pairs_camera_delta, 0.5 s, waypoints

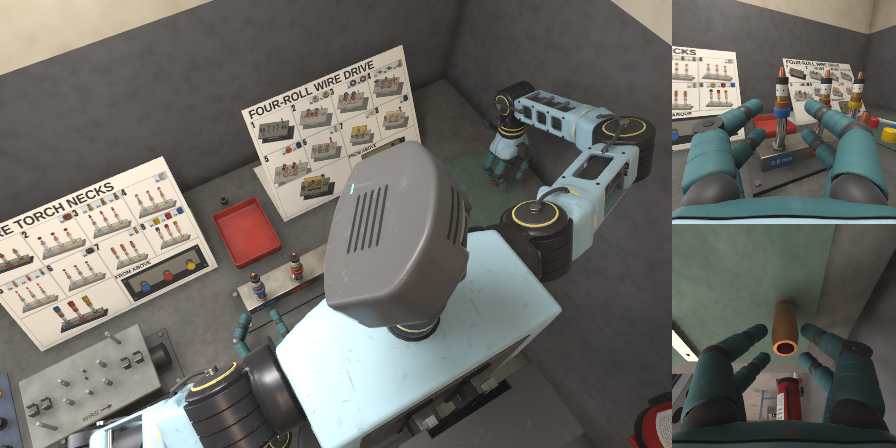R 426 -123 1246, 15 68 72, 87 -44 23, 33, tips 18 -25 131, 19 25 131, -19 26 131, -19 -24 131. L -151 191 1001, -11 -95 30, 99 -11 4, 42, tips 19 29 131, 19 -30 132, -19 -29 131, -19 29 131. Base. Camera 1079, -2 -50 -86

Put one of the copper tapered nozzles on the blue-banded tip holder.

R: grip=-15 thumb thumb_x=+0 thumb_y=+9 thumb_z=+0 index index_x=+0 index_y=-5 index_z=+0 middle middle_x=+0 middle_y=-9 middle_z=+0 ring ring_x=+0 ring_y=+11 ring_z=+0 | L: position x=+0 y=+0 z=+0 rotation rx=+0.0 ry=+0.1 rz=+0.0 grip=-1 thumb thumb_x=+0 thumb_y=+0 thumb_z=+0 index index_x=+0 index_y=+0 index_z=+0 middle middle_x=+0 middle_y=+0 middle_z=+0 ring ring_x=+0 ring_y=+0 ring_z=+0 | base forward=+0 left=+0 turn_left=+0.0
